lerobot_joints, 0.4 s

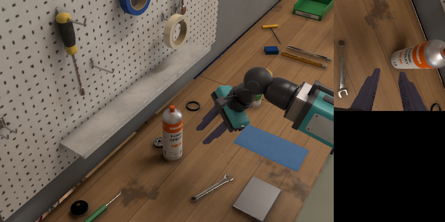R joints -3 101 10 7 -72 120, 696 58 1065, 47 13 -87, 79 -50 36, 38. Torso joints 678. Camera 290 807 1890, 45 -61 -65, -82 -58 -2
{"j1.pos": -2.5, "j2.pos": 101.0, "j3.pos": 9.7, "j4.pos": 6.7, "j5.pos": -72.3, "j6.pos": 120.3, "grip.pos": 30, "t1.pos": 678.1}

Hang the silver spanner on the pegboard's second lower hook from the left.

{"j1.pos": -1.6, "j2.pos": 93.7, "j3.pos": 17.7, "j4.pos": 19.3, "j5.pos": -78.3, "j6.pos": 112.4, "grip.pos": 30, "t1.pos": 678.1}
